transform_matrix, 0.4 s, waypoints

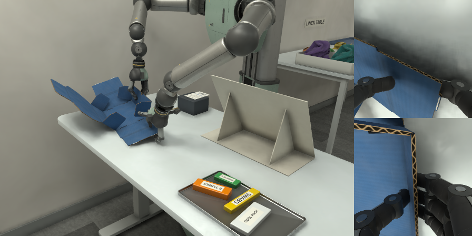R 478 -136 833, 7 9 -99, -99 -13 -8, 0, tips 0 -11 145, 23 5 145, 0 4 147, -23 4 147. L 490 166 779, 9 -53 -84, -15 83 -54, 40, tips 0 29 129, 23 -102 130, 0 -28 131, -23 -101 130. Base. Camera 822 1363 1361, -32 -87 -38, -94 34 2
right matrix: 0.133 -0.989 0.068 0.478 -0.988 -0.127 0.092 -0.136 -0.082 -0.080 -0.993 0.833; gripper: 0.000; thumb: 0.000 -0.011 0.145; index: 0.023 0.005 0.145; middle: 0.000 0.004 0.147; ring: -0.023 0.004 0.147
left matrix: -0.985 -0.147 0.091 0.490 -0.173 0.828 -0.534 0.166 0.003 -0.541 -0.841 0.779; gripper: 0.040; thumb: 0.000 0.029 0.129; index: 0.023 -0.102 0.130; middle: 0.000 -0.028 0.131; ring: -0.023 -0.101 0.130
base: 0.000 0.000 0.000

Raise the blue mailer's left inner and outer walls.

right matrix: 0.135 -0.987 0.087 0.476 -0.988 -0.127 0.092 -0.136 -0.080 -0.098 -0.992 0.829; thumb: 0.000 0.007 0.136; index: 0.023 -0.003 0.142; middle: 0.000 -0.007 0.141; ring: -0.023 -0.009 0.141
left matrix: -0.987 -0.137 0.088 0.491 -0.163 0.829 -0.535 0.153 0.001 -0.542 -0.841 0.779; index: 0.023 -0.105 0.127; ring: -0.023 -0.103 0.128
base: -0.001 0.000 0.000
